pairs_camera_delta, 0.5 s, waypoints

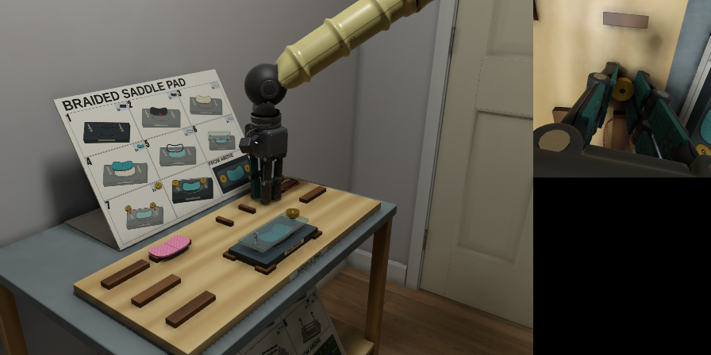R -2 29 1051, 0 93 38, -65 -29 70, 21. Camera 460, 0 -93 -37

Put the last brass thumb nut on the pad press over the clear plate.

position x=+0 y=-34 z=-16 rotation rx=+0.4 ry=-5.4 rz=-2.5 grip=-21
